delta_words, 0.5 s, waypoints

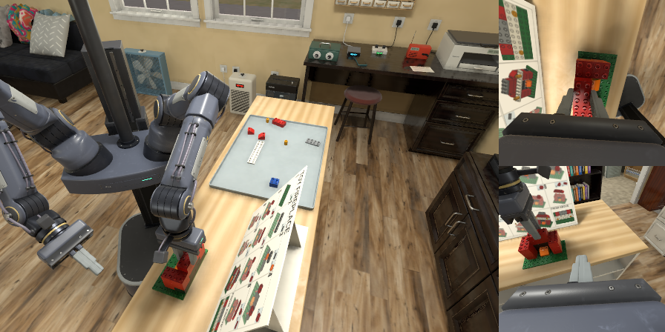R -371 637 340, 74 53 -41, -49 0 -87, 0. L -168 678 396, 0 100 0, -95 0 32, 31. Base. Camera 765, 0 66 75, 100 0 0

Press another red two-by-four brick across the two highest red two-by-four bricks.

R right 0 open 1 L left 1 up 1 open 15 B500500500
